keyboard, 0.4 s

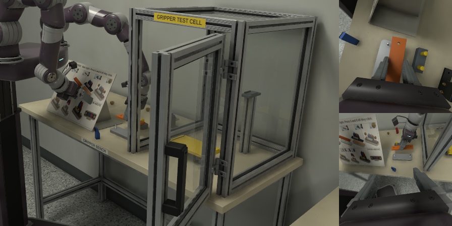R -346 477 1572, 38 61 70, 88 0 -48, 94. L -161 628 1800, -34 90 26, 63 1 78, 39. Base. Camera 711, 1 32 95, 100 -4 0

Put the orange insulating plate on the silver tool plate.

L> a1 f9 s4 e4 x10
